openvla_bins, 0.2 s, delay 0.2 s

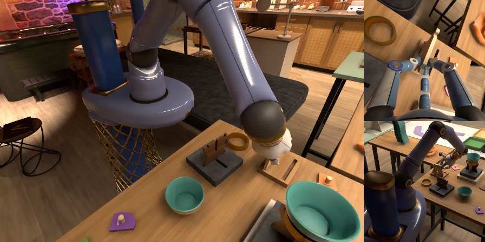R 265 81 543, 49 34 81, 71 38 -59, 3, tips 0 -14 146, 5 4 145, -6 5 145. Base. Camera 488, -5 -81 -59

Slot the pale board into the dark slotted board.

127 119 121 128 128 128 16 128 128 128 128 128 128 128 128 128 128 128 128
